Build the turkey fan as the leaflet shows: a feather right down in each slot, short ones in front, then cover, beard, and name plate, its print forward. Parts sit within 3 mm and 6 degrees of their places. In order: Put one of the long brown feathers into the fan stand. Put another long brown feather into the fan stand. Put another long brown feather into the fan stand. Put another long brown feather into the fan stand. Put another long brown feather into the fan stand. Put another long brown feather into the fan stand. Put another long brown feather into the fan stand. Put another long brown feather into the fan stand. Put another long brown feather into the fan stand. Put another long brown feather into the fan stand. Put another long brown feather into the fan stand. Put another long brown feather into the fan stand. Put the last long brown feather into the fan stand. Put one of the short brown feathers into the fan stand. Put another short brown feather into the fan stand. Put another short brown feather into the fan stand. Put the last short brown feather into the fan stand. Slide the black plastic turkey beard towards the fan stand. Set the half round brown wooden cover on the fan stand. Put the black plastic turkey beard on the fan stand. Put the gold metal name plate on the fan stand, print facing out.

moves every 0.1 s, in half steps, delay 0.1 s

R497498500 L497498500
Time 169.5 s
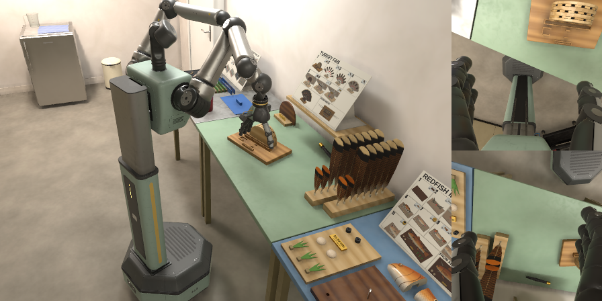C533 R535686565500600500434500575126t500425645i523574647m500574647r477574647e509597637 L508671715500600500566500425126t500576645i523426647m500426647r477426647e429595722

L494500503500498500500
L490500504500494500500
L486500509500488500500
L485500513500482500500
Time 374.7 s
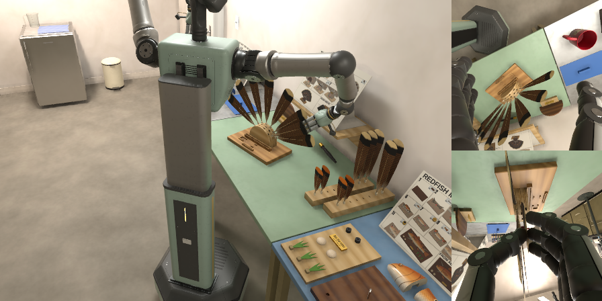C533 R604714641448570549426493433000t500492645i523508646m500507646r477507646e603607561 L459638737500600500515500599126t500576645i523426647m500426647r477426647e396560695

R497496500
hold
hold
hold
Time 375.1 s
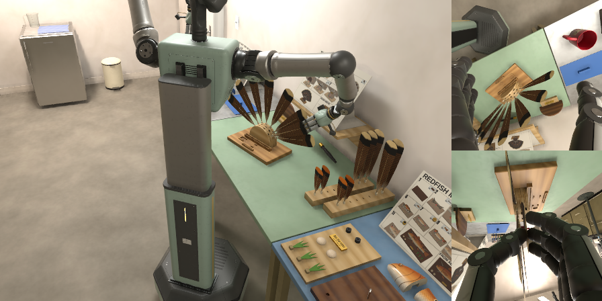C533 R604714641448570549426493433000t500492645i523508646m500507646r477507646e603607561 L459638737500600499515500599126t500576645i523426647m500426647r477426647e396560695

hold
Rt500504498i500497499m500497499r500498499
Rt500501500i500499500m500499500r500499500
Rt500499500i500501500m500501500r500501500
hold
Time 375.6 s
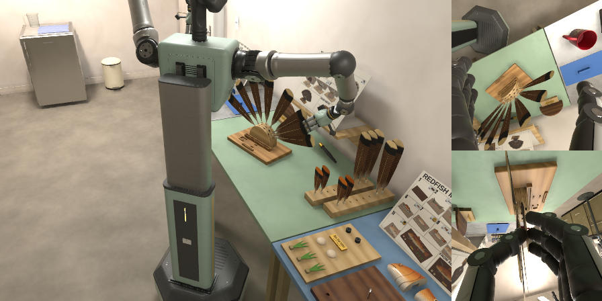C533 R604714641448570549426493433000t500491645i523509646m500509646r477508646e603607561 L459638737500600500515500599126t500576645i523426647m500426647r477426647e396560695

Rt500499500i500501500m500501500r500501500
Rt500499500i500502500m500501500r500502500
Rt500495500i500505500m500505500r500505500
Rt500490500i500508500m500508500r500508500
Ri500508500m500508500r500508500
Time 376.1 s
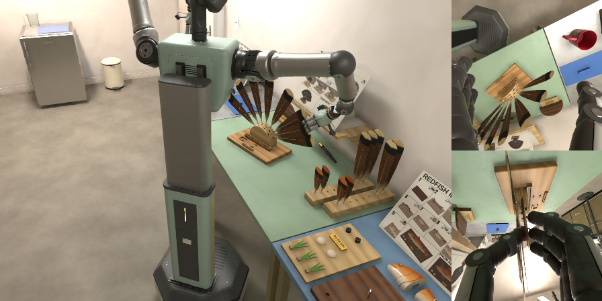C533 R604714641448570549426493433008t500487645i523513646m500512646r477513646e603607561 L459638737500600499515500599126t500576645i523426647m500426647r477426647e395560694

Ri500505500
hold
hold
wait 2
R503490491
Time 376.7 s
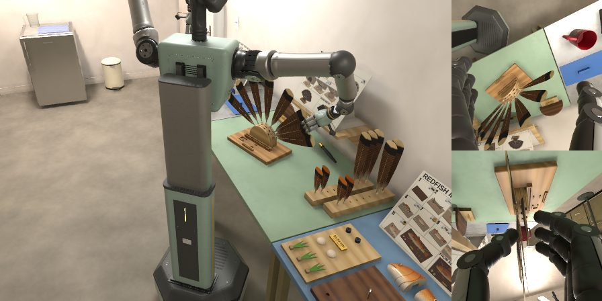C533 R604714641448570549426493433019t500481645i523518646m500518646r477518646e603607561 L459638737500600500515500599126t500576645i523426647m500426647r477426647e395560694

R510482487
R515474481
R519468477499502499500
R531464468494502497500
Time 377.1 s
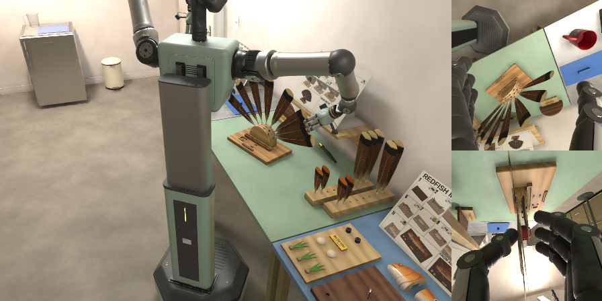C533 R607710638448570549426493433019t500480645i523518646m500518646r477518646e601604559 L459638737500600500515500599126t500576645i523426647m500426647r477426647e395560694

R540462461490504493500
R553464454483506489500
R561464448479508485500
R566462447476508482500
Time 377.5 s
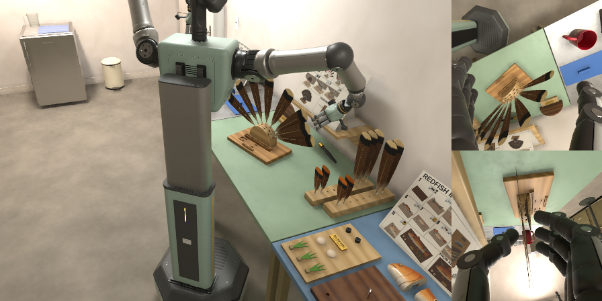C533 R616703631454576545424491436019t500480645i523518646m500518646r477518646e598598558 L459638737500600500515500599126t500576645i523426647m500426647r477426647e395560694

R567460445474510483500t500501499i500499500m500499500r500499500
R567462445474510483500t500501499
R566464447476508482500t500501500
R570466445474508481500t500502500e500472525
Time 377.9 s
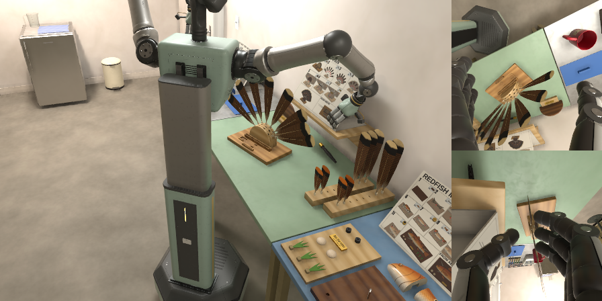C533 R633695618469590531418490444018t500481644i523517646m500517646r477517646e595586563 L459638737500600500515500599126t500576645i523426647m500426647r477426647e396560695

R570468445474510483500t500505499i500499500m500498500r500499500
R570470445474510483500t500500501i500501500m500501500r500501500
R568470444474510481500t500503499i500499500m500498500r500499500
R568472444474510481500t500499500m500499500
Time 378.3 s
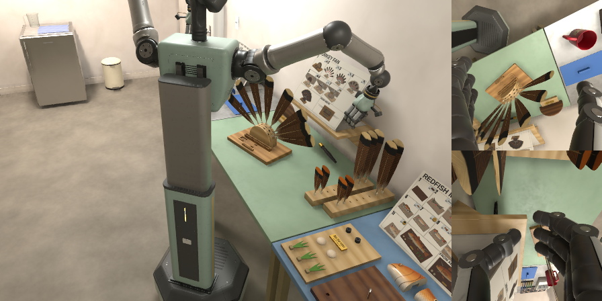C533 R649688606482597514413491452015t500483645i523517646m500517646r477517646e596581570 L459638737500600500515500599126t500576645i523426647m500426647r477426647e395560694

R570472442473510482500
R568476444473510482500t500501500i500501500r500501500
R568480444474510481500t500504499i500499500m500499500r500499500
R563494444479508485500t500499500i500501500m500501500r500501500
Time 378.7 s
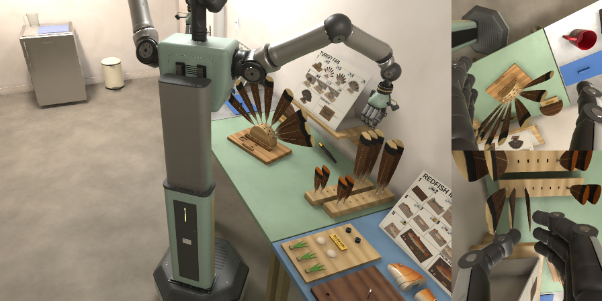C533 R664683595495600498409494459014t500483644i523516646m500515646r477516646e598579577 L459638737500600500515500599126t500576645i523426647m500426647r477426647e395560694

R553508445486504489500t500501500i500499500m500499500r500499500
R540522453493502493500t500498501m500500501
R525528463
R514526474499500499500
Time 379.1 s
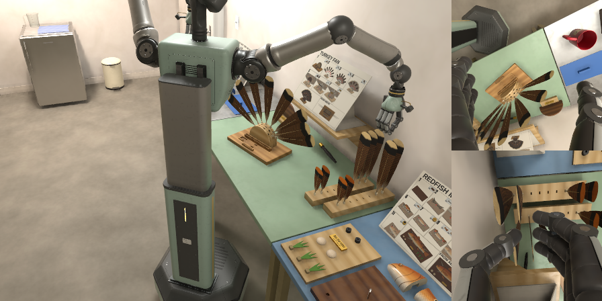C533 R677686582502599487407497464013t500484644i523516646m500515647r477516646e604585582 L459638737500600500515500599126t500576645i523426647m500426647r477426647e395560694

R508518483
R501508493m500500499
hold
hold
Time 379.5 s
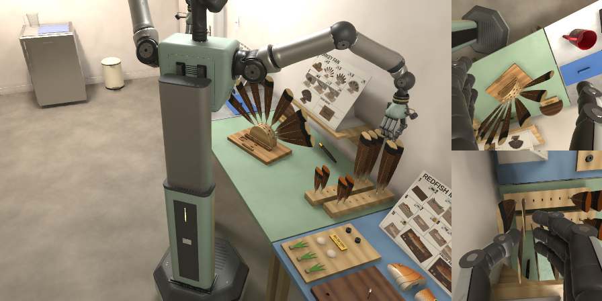C533 R679690579502599486407497464014t500483645i523516646m500515647r477516646e605587582 L459638737500600500515500599126t500576645i523426647m500426647r477426647e395560694

hold
hold
hold
R499504499
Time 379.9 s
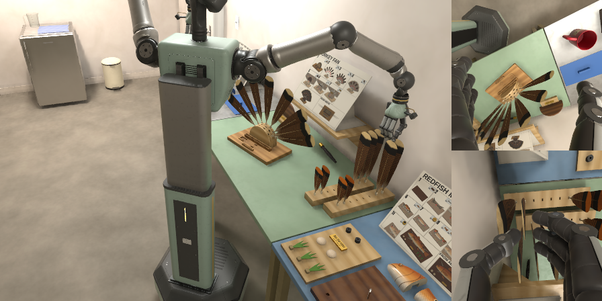C533 R679690580503599486407497464014t500483645i523516646m500515646r477516646e605587582 L459638737500600500515500599126t500576645i523426647m500426647r477426647e395560694

R500510500
R500516500
R499522499
R497524497
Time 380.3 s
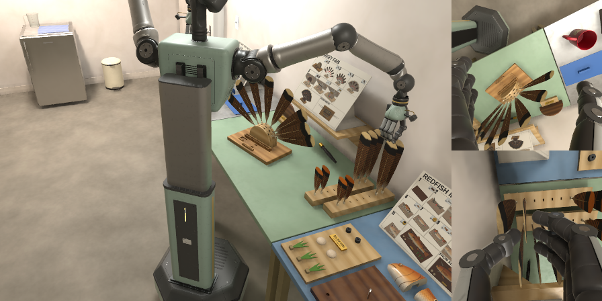C533 R679694580503599486407497464014t500483645i523516646m500515646r477516646e606590582 L459638737500600500515500599126t500576645i523426647m500426647r477426647e395560694

R497524497
R497518497
R497512497
hold
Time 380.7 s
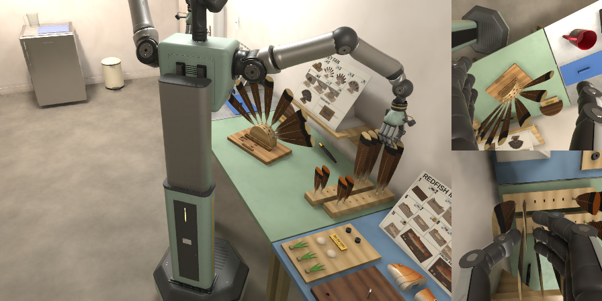C533 R680698580502599486407497464014t500483645i523516646m500515646r477516646e607592582 L459638737500600500515500599126t500576645i523426647m500426647r477426647e395560694

hold
Rt500502500m500499500
Rt500505500i500496500m500496500r500496500
hold
Rt500505500m500496500
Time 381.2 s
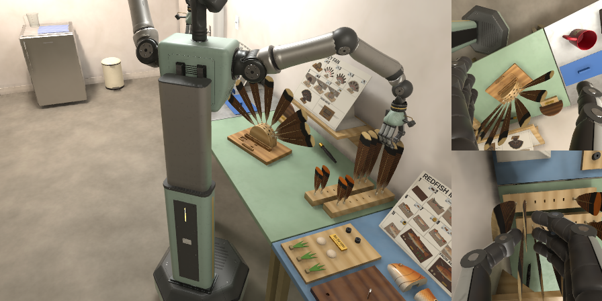C533 R680698580503599486407497464010t500486645i523514646m500513646r477514646e608592582 L459638737500600500515500599126t500576645i523426647m500426647r477426647e395560694

Rt500505500i500496500m500496500r500496500
Rt500505500i500496500m500496500r500496500
Rt500505500m500496500r500496500
Ri500496500m500495500r500496500
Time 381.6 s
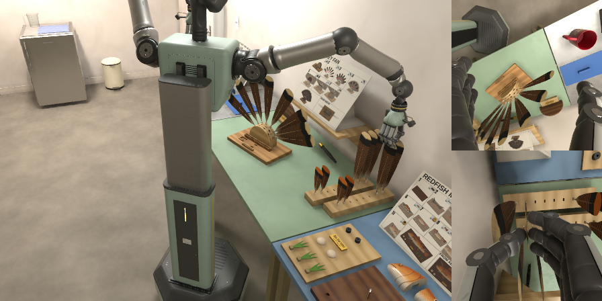C533 R680698580503599486407497464000t500492645i523509646m500509647r477509646e608592582 L459638737500600500515500599126t500576645i523426647m500426647r477426647e395560694

Rt500500499i500496500m500501500r500496500
Rt500502499i500501500m500499499r500501500
Rt500506497i500500499m500498498r500499499
Rt500509496i500498498m500496498r500498498
Rt500510496i500496499m500495499r500496499
Ri500496499r500496499
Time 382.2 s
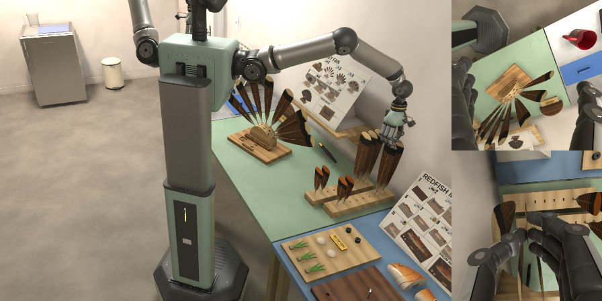C533 R680698580503599486407497464000t500493645i523509646m500508646r477509646e608592582 L459638737500600500515500599126t500576645i523426647m500426647r477426647e395560694

R496498499
Rm500495498r500496498
R496498499
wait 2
R496492499499502501500
R496486499499502504500
